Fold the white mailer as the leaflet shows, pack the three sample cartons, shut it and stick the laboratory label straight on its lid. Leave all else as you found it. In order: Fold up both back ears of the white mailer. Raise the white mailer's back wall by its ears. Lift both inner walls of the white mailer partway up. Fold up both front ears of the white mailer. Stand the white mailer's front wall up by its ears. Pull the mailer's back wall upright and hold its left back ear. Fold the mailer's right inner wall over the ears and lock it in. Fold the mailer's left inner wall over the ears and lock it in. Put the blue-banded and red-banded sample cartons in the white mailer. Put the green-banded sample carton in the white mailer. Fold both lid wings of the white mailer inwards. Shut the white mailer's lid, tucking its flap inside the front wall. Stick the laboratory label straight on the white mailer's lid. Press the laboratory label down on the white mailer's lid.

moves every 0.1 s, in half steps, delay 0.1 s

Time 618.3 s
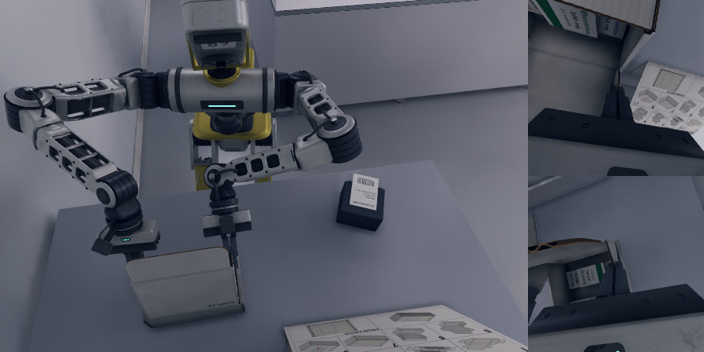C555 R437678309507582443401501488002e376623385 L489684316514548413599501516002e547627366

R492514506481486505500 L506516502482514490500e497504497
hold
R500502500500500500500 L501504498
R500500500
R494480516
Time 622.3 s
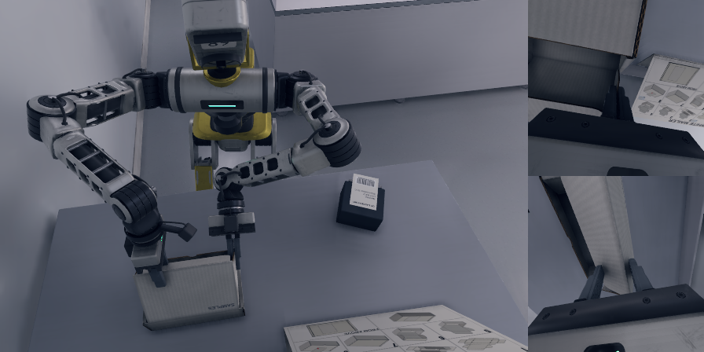C555 R451674309504596472513472405045e396619374 L490687316509538408600497508018e546628365

L500502500500500500500
hold
L499494517
L497482544
L503474557503500497500e502474510
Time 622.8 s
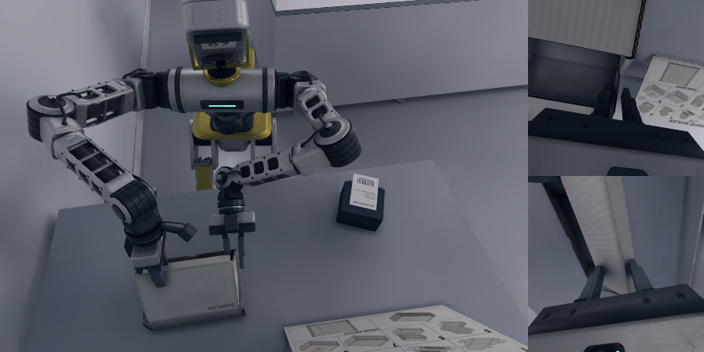C555 R451674309504596473513472405045e396619374 L490686319508538408600497508020e546627366

L513472550507502495500e513468516
L531476531516502493500e541468523
L552482509525502489500e567468532
R496522507488500498500 L561484498527504486500
R494544523474500497500 L561484498527504486500
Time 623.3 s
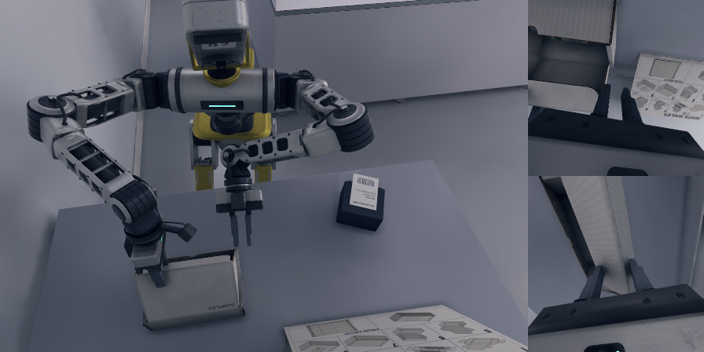C555 R451674309504596471513471405045e394619374 L498679328510550414599489505020e559618373

R492552529467500496500 L540488499520504491500
R494548523464502496500 L515496497
R493544518465502495500 L503500497
R494542516465500495500
R495540512465500495500
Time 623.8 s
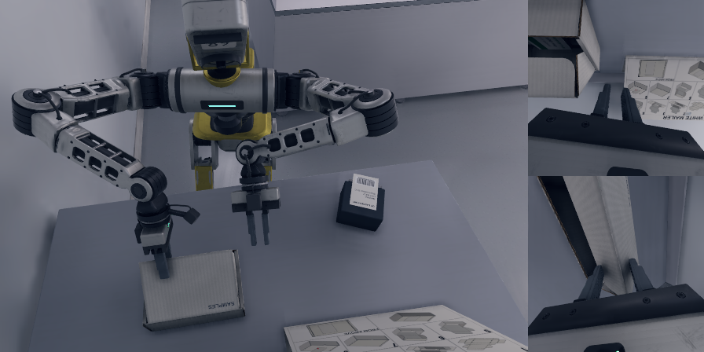C555 R449685316508581442511442420046e383621380 L505677328510559420599483501020e566617377

R497538510465500495500e484526497
R498528509487500497500e495512496
R499516507514500501500e508490499
R499506504532500505500
R497502503537500505500
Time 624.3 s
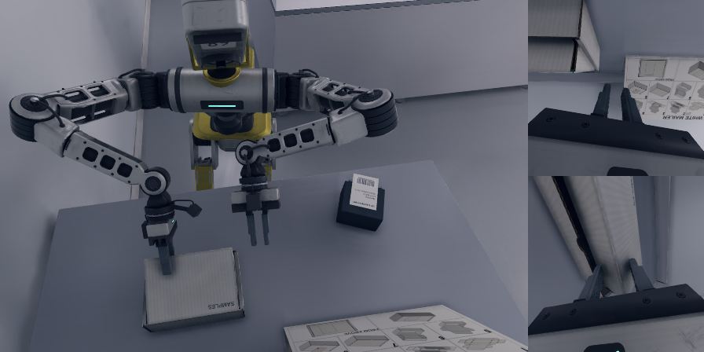C555 R449692319509577437511437424046e383622380 L505677328511559420599483501020e566617377

R497498503537500505500
R499498504537500505500
R499500517526500503500
R496506530512500502514
R495520532513502503500
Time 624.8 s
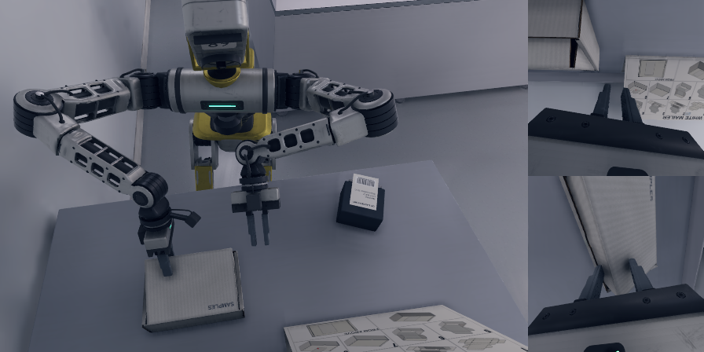C555 R449691322506591459513458410047e385620379 L505677328511559420599483501020e566617377

R496536517523502503503
R498544509529500503500
R499540504526500503500
R500524503516500503500
R500510500
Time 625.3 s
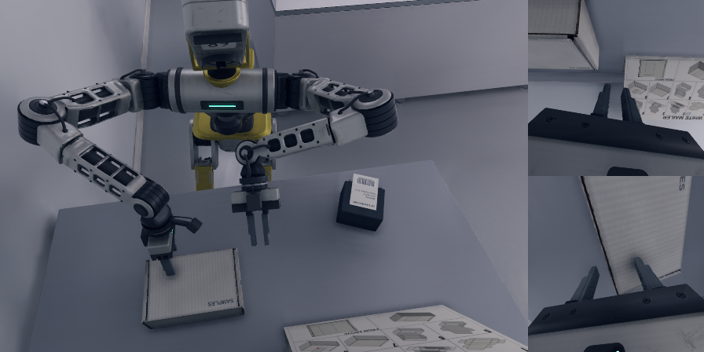C555 R448700326503597478514478403064e389624375 L505677328511559420599483501020e566617377

R498476496e502486504
R494436492503500500489e499472514
R479426472507500501500
R458448447513500503489
R442470432517500501500
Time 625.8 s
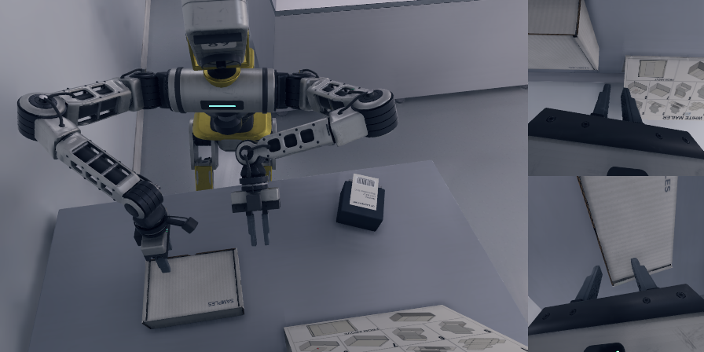C555 R445688321502598482514482403041e389621376 L505677328511558420599483501020e566617377

R440482428519500502489
R441486431517500504500
R445488432516500503500
R458490447512500502500
R479496475
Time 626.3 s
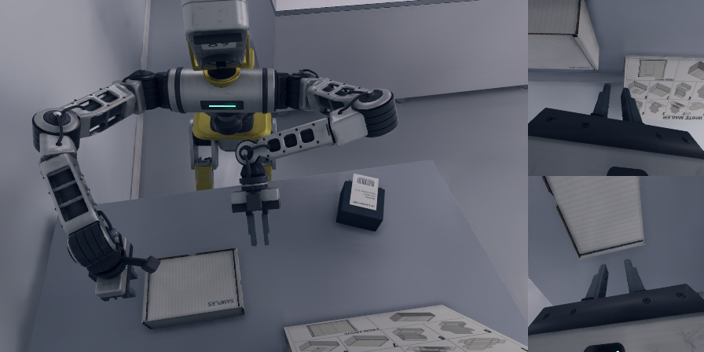C555 R429683303501600499514499401030e400628368 L505677328511559420599483501020e566617377

R494498492
R497500497
hold
hold
hold
